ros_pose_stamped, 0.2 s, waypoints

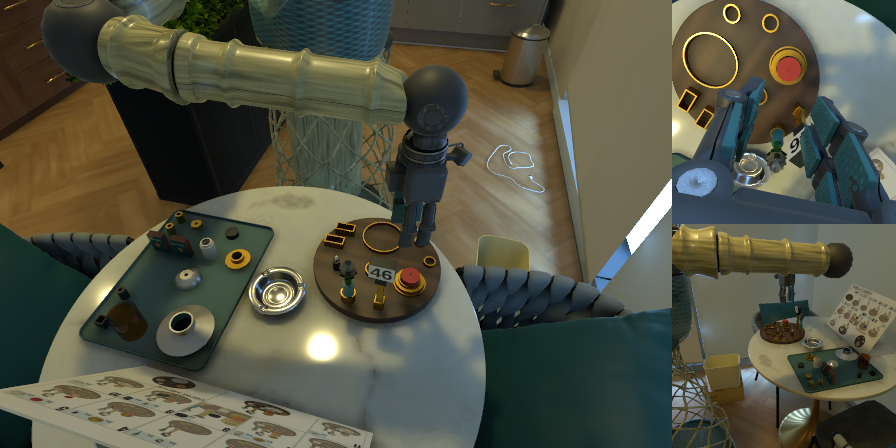R 749 -16 945, 0 -1 -100, 99 -11 0, 46. Camera 1170 -229 1431, -68 13 -72, 22 98 -3
pose: {position: {x: 0.7486, y: -0.0163, z: 0.9449}, orientation: {x: 0.746, y: 0.666, z: -0.003, w: 0.005}}
gripper: {position: 0.0458}

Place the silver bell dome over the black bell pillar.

pose: {position: {x: 0.7193, y: -0.1015, z: 0.9349}, orientation: {x: 0.671, y: 0.741, z: -0.004, w: 0.002}}
gripper: {position: 0.0678}
